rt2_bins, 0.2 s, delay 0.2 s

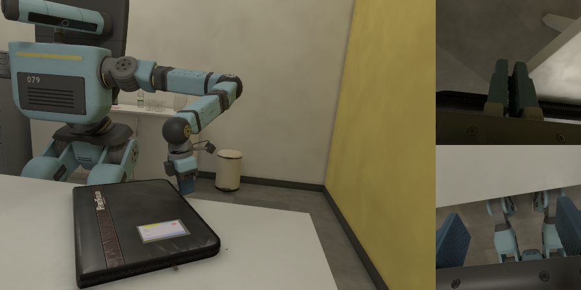R 589 31 287, 0 0 -100, 0 -100 0, 94. L 433 639 19, -12 18 -98, 82 57 1, 6. Camera 1188 813 337, -97 -12 -23, -14 99 7

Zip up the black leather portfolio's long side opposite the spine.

0 128 128 128 128 128 128 0 115 119 129 131 130 128 255
